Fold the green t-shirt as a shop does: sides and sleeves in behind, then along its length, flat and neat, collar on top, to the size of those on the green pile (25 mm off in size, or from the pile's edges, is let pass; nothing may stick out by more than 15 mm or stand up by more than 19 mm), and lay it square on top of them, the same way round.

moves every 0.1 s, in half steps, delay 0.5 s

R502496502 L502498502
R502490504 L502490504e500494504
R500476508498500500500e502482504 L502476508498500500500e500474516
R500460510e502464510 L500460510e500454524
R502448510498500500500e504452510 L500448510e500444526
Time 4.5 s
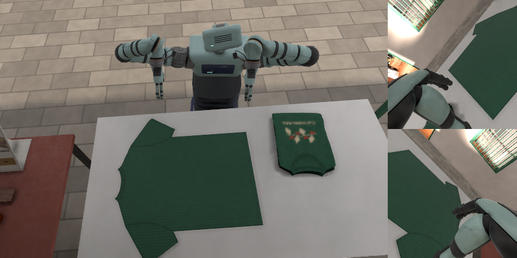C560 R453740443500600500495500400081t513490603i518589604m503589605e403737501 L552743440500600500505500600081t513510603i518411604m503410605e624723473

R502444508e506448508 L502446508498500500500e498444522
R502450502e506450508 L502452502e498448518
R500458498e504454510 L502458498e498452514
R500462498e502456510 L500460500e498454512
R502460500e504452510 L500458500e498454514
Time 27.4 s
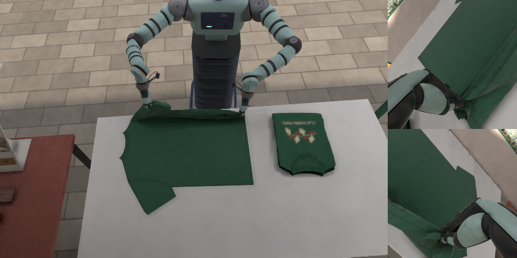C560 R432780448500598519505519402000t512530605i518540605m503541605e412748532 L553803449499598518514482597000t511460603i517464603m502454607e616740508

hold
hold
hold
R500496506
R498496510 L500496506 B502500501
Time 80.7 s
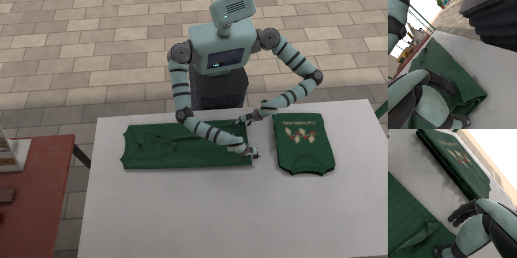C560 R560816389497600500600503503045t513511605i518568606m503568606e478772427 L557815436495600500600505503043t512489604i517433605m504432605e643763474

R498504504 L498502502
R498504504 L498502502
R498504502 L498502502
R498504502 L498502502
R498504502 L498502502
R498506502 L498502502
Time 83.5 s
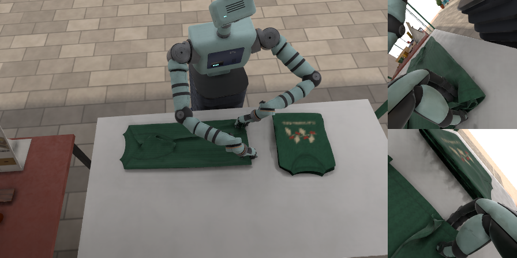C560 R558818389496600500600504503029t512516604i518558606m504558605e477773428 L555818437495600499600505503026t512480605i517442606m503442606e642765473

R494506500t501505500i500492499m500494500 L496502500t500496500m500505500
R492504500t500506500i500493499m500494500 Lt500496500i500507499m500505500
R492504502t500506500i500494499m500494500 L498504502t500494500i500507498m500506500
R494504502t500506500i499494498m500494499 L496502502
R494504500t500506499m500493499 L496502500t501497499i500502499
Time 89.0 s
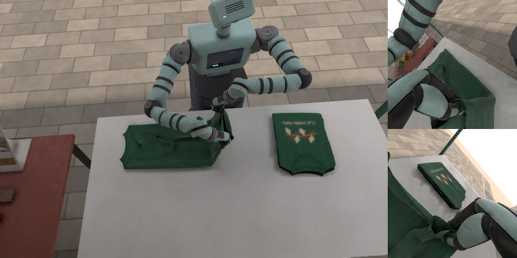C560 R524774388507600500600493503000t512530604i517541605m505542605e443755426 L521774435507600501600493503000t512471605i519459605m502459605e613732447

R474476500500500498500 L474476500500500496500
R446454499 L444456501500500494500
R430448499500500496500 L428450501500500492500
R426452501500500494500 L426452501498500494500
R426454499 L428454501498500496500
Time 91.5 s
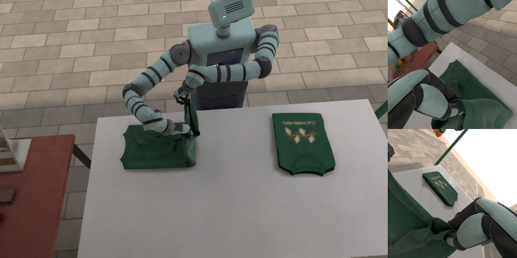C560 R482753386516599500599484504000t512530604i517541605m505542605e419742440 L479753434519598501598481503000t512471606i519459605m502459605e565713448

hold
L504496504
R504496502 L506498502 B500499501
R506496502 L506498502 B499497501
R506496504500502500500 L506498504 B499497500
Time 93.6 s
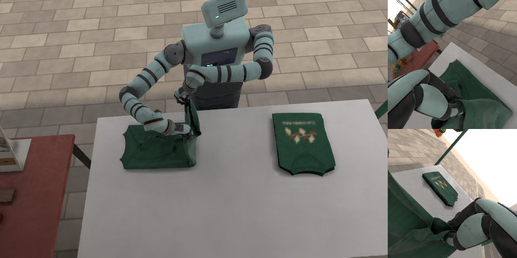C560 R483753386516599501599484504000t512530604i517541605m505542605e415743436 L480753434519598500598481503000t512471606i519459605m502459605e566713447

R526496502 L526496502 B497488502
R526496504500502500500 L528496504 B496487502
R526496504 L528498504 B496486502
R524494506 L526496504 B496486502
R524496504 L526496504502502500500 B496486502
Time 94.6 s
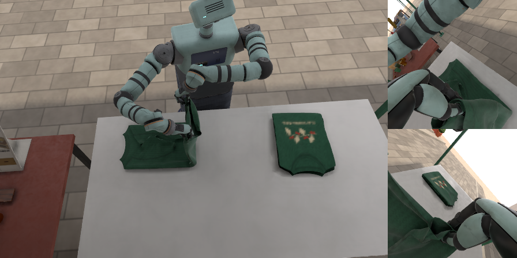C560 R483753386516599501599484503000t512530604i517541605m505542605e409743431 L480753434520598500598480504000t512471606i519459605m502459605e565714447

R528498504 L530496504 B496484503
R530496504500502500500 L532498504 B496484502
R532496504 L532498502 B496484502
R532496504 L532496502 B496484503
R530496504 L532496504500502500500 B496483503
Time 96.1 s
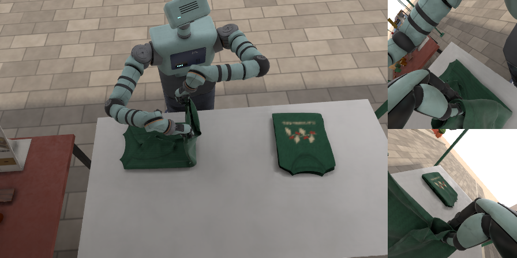C560 R484753386516599501599484504000t512530604i517541605m505542605e400744421 L480753434519598501598481504000t512471606i519459605m502459605e563717454

R528498504 L530496502 B495484503
R530496506 L532496504 B495484503
R528496506498502500500 L530498506 B496485502
R526496502 L528498504 B496485502
R528496502 L528498502500502500500 B496485503
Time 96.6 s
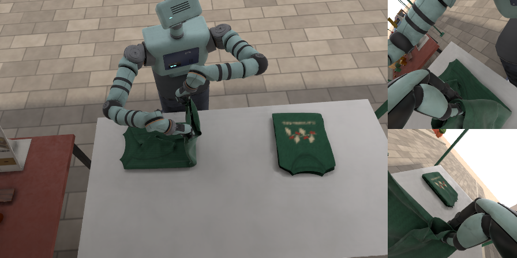C560 R484753386516599501599484504000t512530604i517541605m505542605e398743418 L480753434519598501598481504000t512471606i519459605m502459605e562718457

R526496502 L528496502 B496485503
R526498504500502500500 L526496504 B496485502
R524498504 L524498504 B496486502
R522496504 L524498504 B497487502
R524496504 L526498504 B497487502
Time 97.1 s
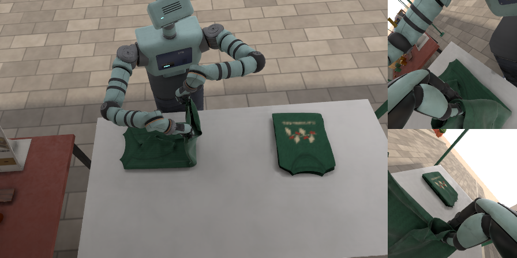C560 R484753387516599500599484504000t512530604i517541605m505542605e397743417 L481753435519598501598481504000t512471606i519459605m502459605e560719462

R524498502 L526498502500502500500 B497487502
R522496504 L522496502 B497488502
R518496504 L520496502 B497488502
R518496504 L520496504 B496489502
R518496504500502500500 L518498504 B497489502
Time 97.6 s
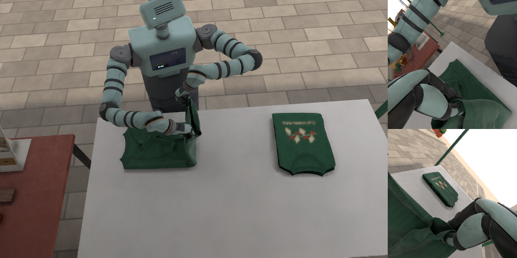C560 R484753387516599501599484504000t512530604i517541605m505542605e396742415 L480753435519598501598481504000t512471606i519459605m502459605e558720466

R518496504 L520498504 B497490501
R516498502 L518498502 B497490501
R516498502 L516496502 B498491502
R514496504 L514496502500502498500 B498491502
R514496504 L514498502 B498492501
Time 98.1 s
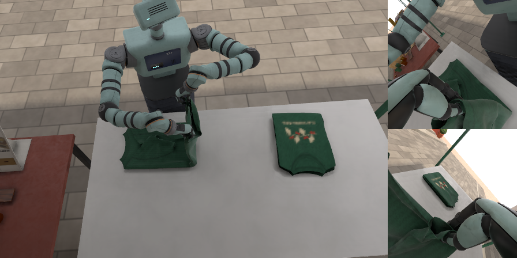C560 R484753387516599501599484505000t512530604i517541605m505542605e395741415 L481753434519598501598481504000t512471606i519459605m502459605e555721470

R510496502498502500500 L512498504 B498493501
R510496502 L512496504500500500500 B498493501
R510496504 L512496502 B498494501
R508496504 L508498502 B499495501
R508498502 L508498502 B499495501
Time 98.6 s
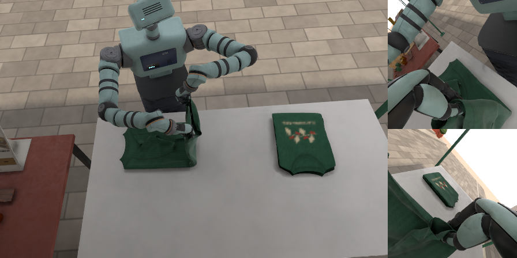C560 R484753387515599501599485505000t512530604i517541605m505542605e395740414 L481753434519598501598481504000t512471606i519459605m502459605e553721473

R506498502 L508498502 B499496501
R504496502 L504496502 B499497500
R504496504 L504496504 B499497500
B499497500
R500496504 L500496502
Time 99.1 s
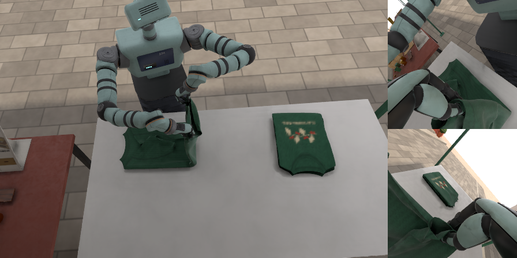C560 R484753387515599500599485504000t512530604i517541605m505542605e395739414 L481753435520598501598480504000t512471606i519459605m502459605e551721476

hold
R500498502
hold
hold
hold
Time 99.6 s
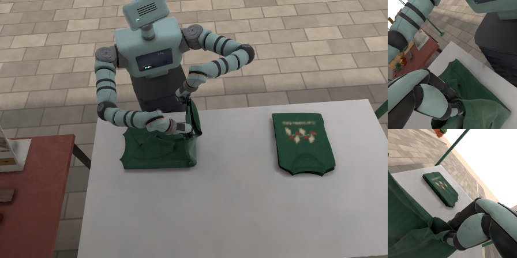C560 R484753387515599500599485504000t512530604i517541605m505542605e394739414 L481753435519598501598480505000t512471606i519459605m502459605e550722477

hold
hold
R472502498500502498500 L476502496500502498500
R446508493500502496500 L454508493500502496500
R432516493502502496500 L436516493500502496500
R430522497502500496500 L430522497500502496500
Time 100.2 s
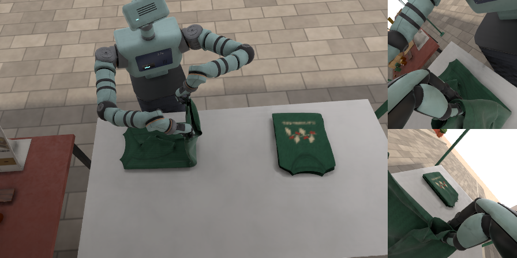C560 R484753387515599500599485504000t512530604i517541605m505542605e394739415 L481753435520598501598480505000t512471606i519459605m502459605e550721477

R432526499500500496500 L432526499500500494500
R434528501500500496500 L434530501
R436532501502500496500 L436532501498500496500
R438532499 L438532499498500496500
R438534499500498498500 L438534499500500496500
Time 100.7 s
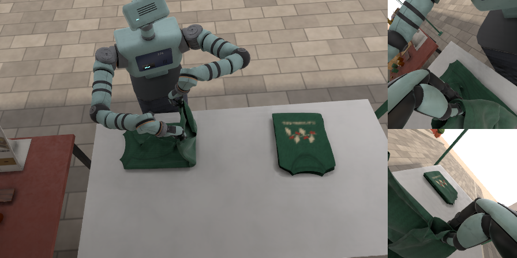C560 R473756386518598500598482503000t512530604i517541605m505542605e385743414 L471756433522598501597478503000t512471606i519459605m502459605e544722471

R438536499500498496500 L440536501500500496500
R440536501502500496500 L442536501500500496500
R444536501 L444536501498500496500
R448536501500500498500 L446536501498500496500
R450536501500500496500 L450536501500500496500
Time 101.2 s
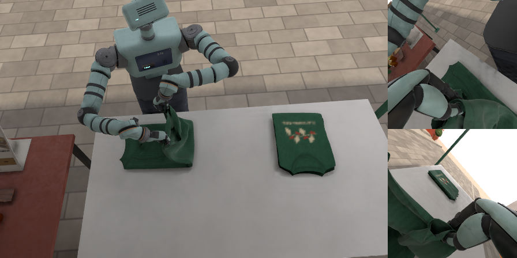C560 R456765385522598500598478503000t512530604i517541605m505542605e367752416 L453765432527596501596473503000t512471606i519459605m502459605e531724460

R450536501500500496500 L452536501500500496500
R452536501500500496500 L454538501498500496500
R456538501 L456536503498500496500
R460538501500500498500 L458538503498500496500
R462538501500500496500 L462538501498500496500
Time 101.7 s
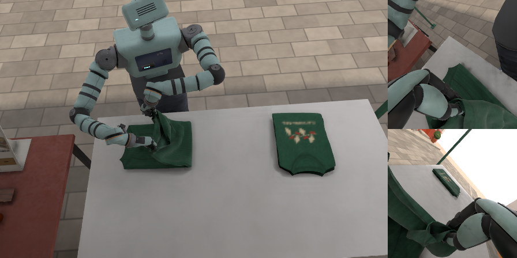C560 R440776385525597500597475503000t512530604i517541605m505542605e352760423 L437776432532595501595468503000t512471606i519459605m502459605e516727453

R464538501 L464538501500500496500
R468538500500500498500 L466538502500500496500
R470540502500500498500 L470538502498500496500
R472538502502500496500 L474538502498500496500
R478534502 L478534502500502496500
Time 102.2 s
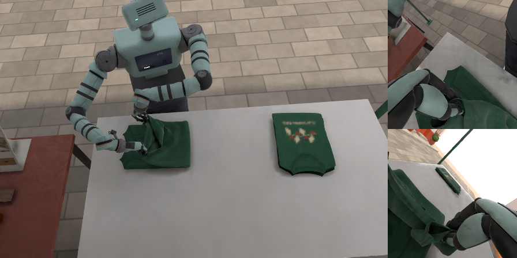C560 R427787384529596500596471503000t512530604i517541605m505542605e343767431 L424787432537593501593463503000t512471606i519459605m502459605e501732449

R488520502 L488520502
R498504502498500500500 L498504502498500500500
hold
hold
hold
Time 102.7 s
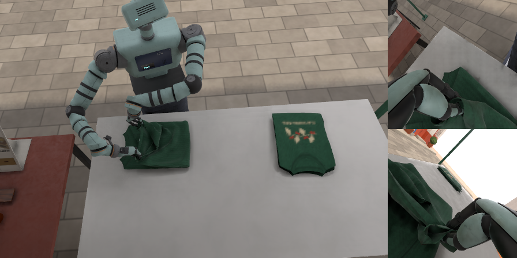C560 R418799384533595501595467503000t512530605i517541605m505542605e339773437 L416799432541591502591459503000t512471606i519459605m502459605e490739449

hold
R500496502
L502496502
hold
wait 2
R490508502 L492508504
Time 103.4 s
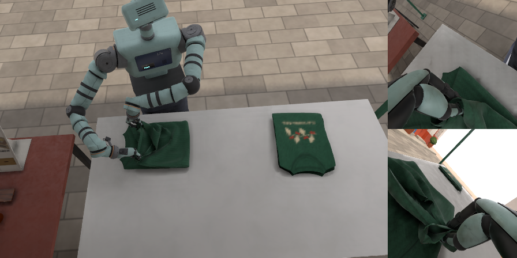C560 R417801384533595501594467503000t512530605i517541605m505542605e338775438 L415801431541591501591459503000t512471606i519459605m502459605e487740449

R478520500 L482522504
R474524500500500498500 L476526504
R476526500 L476526504500500498500e470512506
R478526500 L480526504e468500504
R480524500 L482524504e472496504
R490524502 L490524502e480500504
R498522502 L498522502e486504502
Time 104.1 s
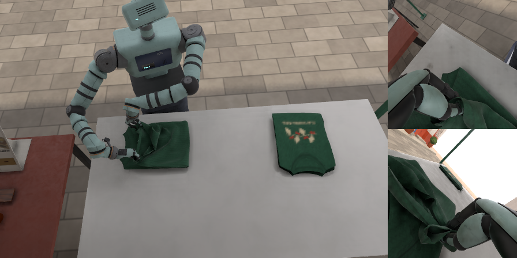C560 R415803384533595501594467503000t512530605i517541605m505542605e338776440 L413803431541591501591459503000t512471606i519459605m502459605e485742449

R500512502 L502512502
hold
hold
hold
hold
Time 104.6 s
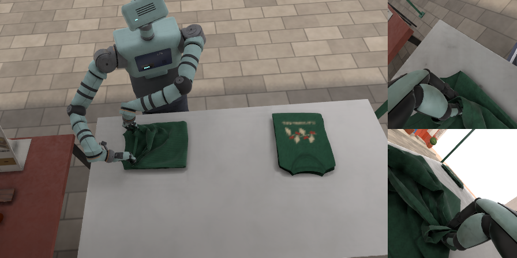C560 R409811383534594501594466503000t512530605i517540605m505542605e337779442 L407811432543590501590457503000t512471606i519459605m502459605e477743451

hold
R498496502500500508500t503521491i498486493m499493496 L498496502500500510500t503474489i497514493m501505497
R492494502500500514500t501509496i500498498m498503499 L494494502500500520500t502487495i499502499m501496500
R492492502500500518500t500491499i501518502m499516500 L492494502498500522500t501507499i500484501m501486501
R492492502500500518500t500481500i500524501m499526501 L492494502498500522500t500518499i500475500m500477500
R490494502498500518500t500477501i499523500m499523500 L492494502498500524500t500522499i499475499m501479499
R492494502498498518500t500484501i499516499 L492494502498500524500t500516500m500484500
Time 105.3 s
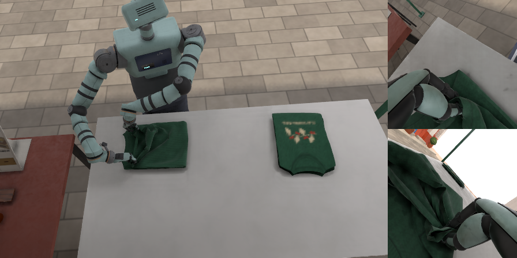C560 R409813383533594501594467503000t512530605i517540605m505542605e337780443 L407813432542591501591458503000t512471606i519459605m502459605e477743451

R492492502498500520500t500494500 L492494502498500524500t500507500i499493499
R490494502500500518500m500501500 L492496502500500522500i500499500
R484494502500500512500i500501500 L486496502500500514500m500499500
R480494502500500508500 L480496502500500508500
R478490502 L478492502500500506500t500499500
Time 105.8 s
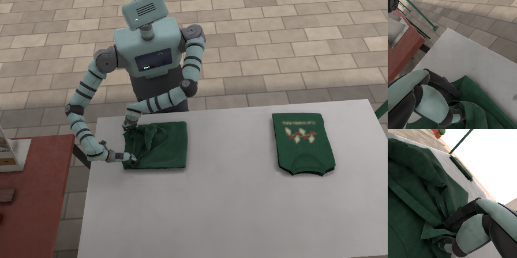C560 R406813383518598501598482503033t513517604i518561606m504563606e336774440 L404812432523597501597477503031t513483605i519438606m503440605e485748450

R478484500498500504500 L480484502498500504500
R480478502498500506500 L480476502498500504500
R480472502500500506500 L480472502500500506500
R480464502500500504500 L480466502500500506500
R480456500500500504500 L480458502
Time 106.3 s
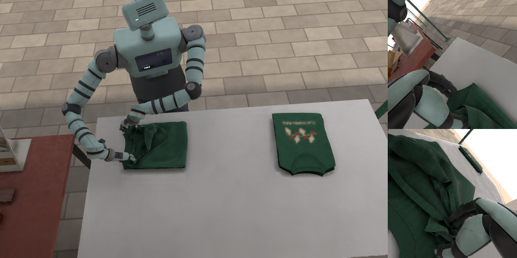C560 R402812383505600501600495503045t513511604i518568605m503568605e334770438 L400812431507600501600493503046t513490605i518432605m503432605e489753451

R480450500500500504500 L478450502500500504500
R480450502500500504500 L480450502500500506500
R488466502500500504500 L488466502
L498486504
hold
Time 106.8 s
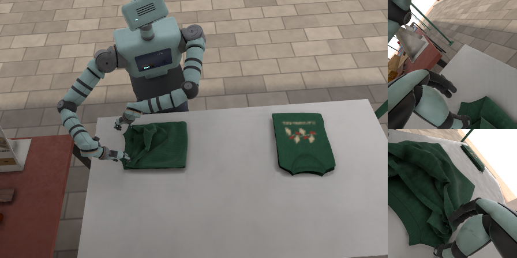C560 R395806383501600500600499503045t513511604i518568605m503568605e331765439 L394806431503600500600497503045t513489605i518432605m503432605e485751451

hold
hold
hold
R502494504
hold
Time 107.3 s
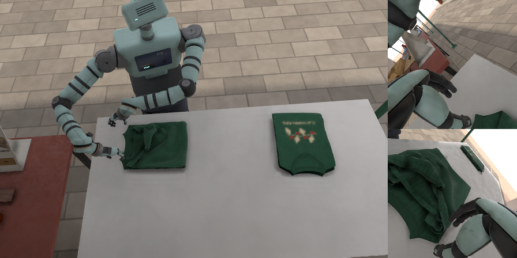C560 R391797383497600500600503503045t513511604i518568605m503568605e328758439 L389797431500600501600500503045t513489605i518432605m503432605e483747450

R502496504
hold
hold
R534500510 L540500497
R566502517 L580502491e574500495
R580502519500500498500 L598504489
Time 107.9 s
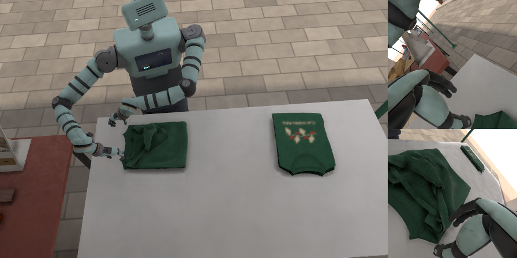C560 R392797383498600500600502503045t513511604i518568605m503568605e328758439 L390797431500600501600500503045t513489605i518432605m503432605e483747450

R580502521 L598504491500500500500
R578502521 L594504491
R576502521 L592502491
R576500521 L594500491
R578496519 L596498491
R578494519 L596498491
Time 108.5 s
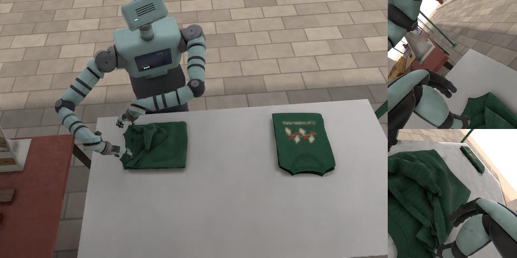C560 R403798385498600500600502503045t513511604i518568605m503568605e333761435 L403798429500600500600500503045t513489605i518432605m503432605e496747450

R578496519498500498500 L594498489
R576496519 L594498489
R576498521500500498500 L594500491
R576508521 L594510491
R572520519 L588522491
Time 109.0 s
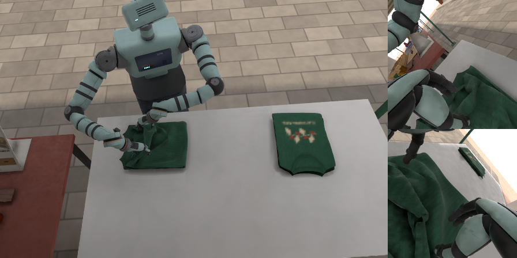C560 R424799390498600501600502503045t513511604i518568605m503568605e344765429 L428799426499600500600501503045t513489605i518432605m503432605e518749454

R548536511498500498500 L556538495
R518550506 L520548500
R494548502500500498500 L496546502498500498500
R480538500e494528518 L482538502
R470520500 L468522506
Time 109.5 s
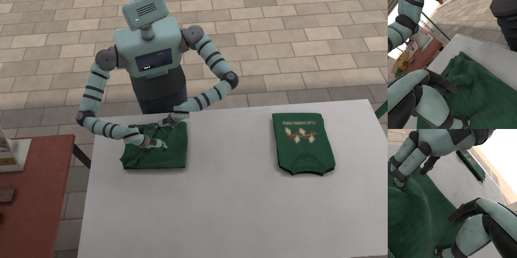C560 R446800394499600501600501503045t513511604i518568605m503568605e359767423 L454800422499600500600501503045t513489605i518432605m503432605e536751464

R460506501 L460506511500500500500
R456500499 L456498511
R458498499 L456496511e474496480
R456498497 L456498511
R456496497 L456498511
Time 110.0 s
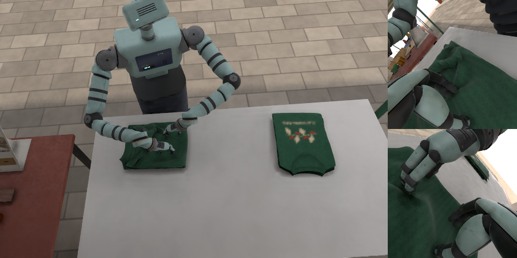C560 R451812395500600500600500503045t513511604i518568605m503568605e363775426 L460812421500600500600500503045t513489605i518432605m503432605e537758467

R458498499 L456498511
R458498499t500499500 L456498511
R458498499 L456496513
R458498499 L456496513
R458498499 L458498511
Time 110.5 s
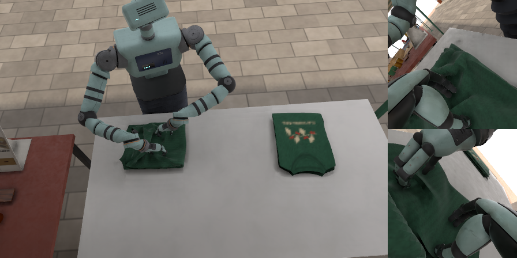C560 R439813394500600500600500503045t513511604i518568605m503568605e354775429 L448813423500600500600500503045t513489605i518432605m503432605e531758463

R458498497 L458498511
R458500499t500498500 L456498513
R458498499 L456498513
R458498499 L458498511
R458498499 L458498511
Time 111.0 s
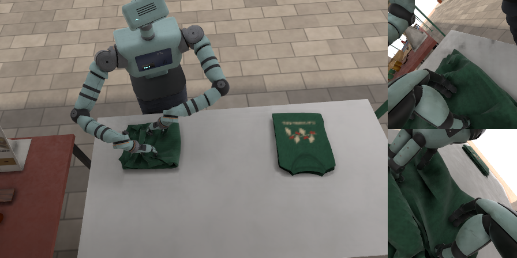C560 R427813394500600500600500503044t513511604i518568605m503568605e345773433 L436813426500600500600500503045t513489605i518432605m503432605e523759458

R458496497 L458498513
R460498499t499498500 L458498513
R460498499 L456496513
R458498499 L456496511
R458498499 L458498511i499499500
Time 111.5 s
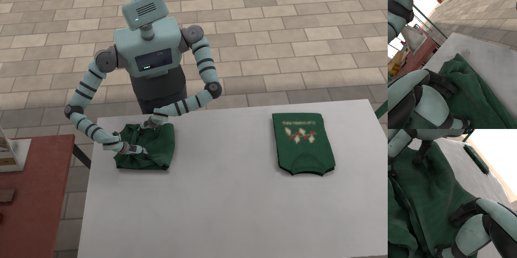C560 R415814393500600500600500503045t513511604i518568605m503568605e337771437 L424814428500600500600500503045t513489605i518432605m503432605e513759455

R458498499 L458498511
R458498499 L458498513
R458498499 L458498513
R458498499 L458498513
R458494497t498498501 L458496511i501500500
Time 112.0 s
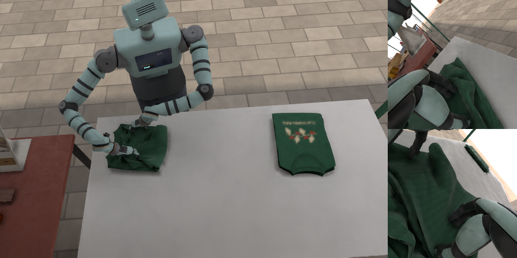C560 R404814392500600500600500503045t513511604i518568605m503568605e331768441 L412814431500600500600500503045t513489605i518432605m503432605e503759453

R464484499 L462482511
R470468498 L470466510
R478450500t499499500 L478450508
R488440502t501503499i500497500m500498500 L486440506
R494458502t501512498i500492499m500495499 L494458504
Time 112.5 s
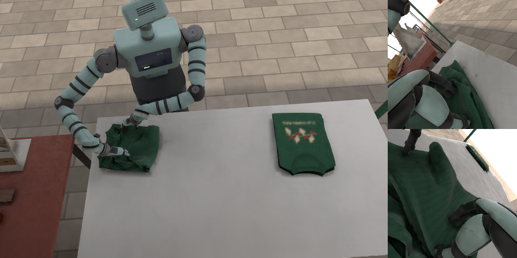C560 R392814391500600500600500503045t513511604i518568605m503568605e325765445 L400814434500600500600500503045t513489605i517432605m503432605e492760453

R500484502t502520496i500486498m500493498 L500484502
Rt500498500i500502500m500502500
hold
hold
Ri500504500
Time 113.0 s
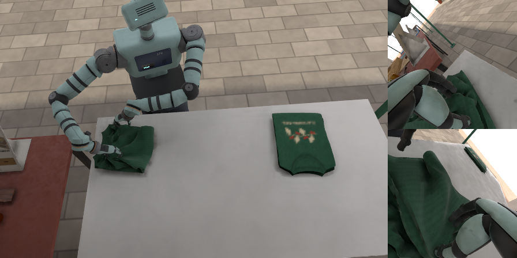C560 R384805390500600500600500503045t512510605i518568605m503568605e321758447 L392805435500600500600500503045t513489605i518432605m503432605e486754451

hold
R500496502
R482480502500508502500 L516482494500496500500
R458460505500520504500 L538462483500492500500
R444448507502528506500 L550448479500492500500
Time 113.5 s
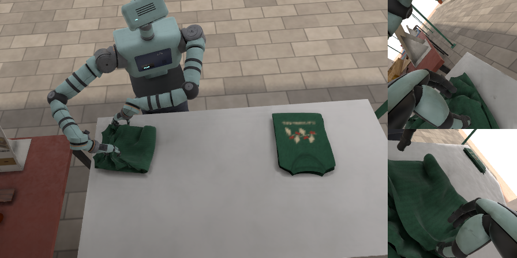C560 R384803390500600500600500503041t512513605i518566605m503567605e321757447 L392803435500600500600500503045t513489605i518432605m503432605e486753451

R440448507502530506500 L552446479500492500500
R440462507502530506500 L552448477500490500500
R440482505504530508500e480460532 L552448475500490500500
R440494505504530508500 L552454475500492500500
R440498505502528508500 L552462475502492500500
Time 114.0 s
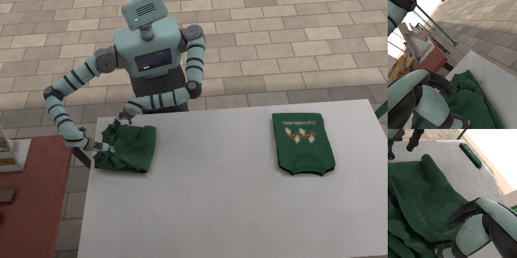C560 R378798390498600501600502493044t512511605i518568605m503568605e318753450 L397798433500600500600500507045t513489605i518432605m503432605e490750450

R440498507502528508500 L552476477502490500500
R438496507502530506500 L552490477500490498500
R438496507502530506500 L552496477500490498500
R440496507502528508500 L550496477500490500500
R440496509502528508500 L550498477500490500500e532496510
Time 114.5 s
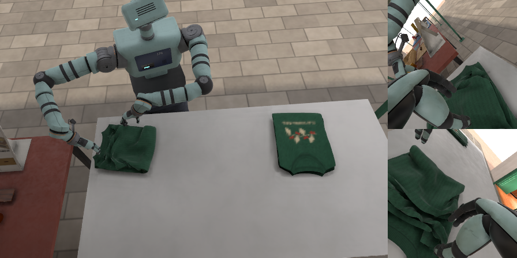C560 R361792391493600505593508465044t512511605i518568605m503568605e311738460 L411785425499600499599501515045t513489605i518432605m503432605e503742450

R440496509502530508500 L550498477500492500500
R458498507502520506500 L536498485500494500500
R484498504 L516498496
R498496504500502502500 L504496500
hold
